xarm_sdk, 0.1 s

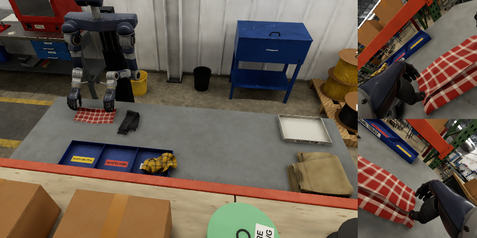R 488 -102 59, 19 0 -98, 98 -1 19, 42, tips 15 18 124, 21 75 125, 4 75 125, -12 74 122, -27 76 109. L 487 132 60, 19 0 -98, -98 1 -19, 42, tips 15 -18 124, 21 -75 125, 4 -75 125, -12 -74 121, -27 -76 110. Base. Camera 1684 790 1183, -71 -9 -70, -11 99 -2
right.set_servo_cartesian([488.2, -102.3, 58.6, 168.9, 0.0, 89.4])
right.set_gripper_position(371)
right.move_thumb(15.4, 18.1, 124.5)
right.move_index(21.0, 75.0, 125.3)
right.move_middle(3.9, 75.0, 125.4)
right.move_ring(-12.5, 74.3, 121.7)
right.move_little(-27.2, 76.5, 109.5)
left.set_servo_cartesian([487.0, 131.7, 59.6, -169.1, 0.3, -90.4])
left.set_gripper_position(373)
left.move_thumb(15.0, -18.0, 124.2)
left.move_index(21.0, -75.2, 125.0)
left.move_middle(3.9, -74.9, 125.0)
left.move_ring(-12.4, -74.5, 121.4)
left.move_little(-27.3, -76.1, 109.7)
base.move(0.0, 0.0, 0.0)

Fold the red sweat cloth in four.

right.set_servo_cartesian([509.7, -101.2, 62.6, 172.3, -0.2, 89.4])
right.set_gripper_position(359)
right.move_thumb(15.3, 19.0, 124.5)
right.move_index(21.0, 74.8, 125.3)
right.move_middle(3.9, 74.1, 125.3)
right.move_ring(-12.5, 74.7, 121.7)
right.move_little(-27.2, 76.9, 109.4)
left.set_servo_cartesian([507.6, 132.4, 62.7, -172.6, 0.5, -90.4])
left.set_gripper_position(362)
left.move_thumb(15.0, -19.2, 124.1)
left.move_index(20.9, -75.1, 124.9)
left.move_ring(-12.4, -74.6, 121.3)
left.move_little(-27.1, -76.7, 109.7)
base.move(-0.1, 0.2, 0.0)
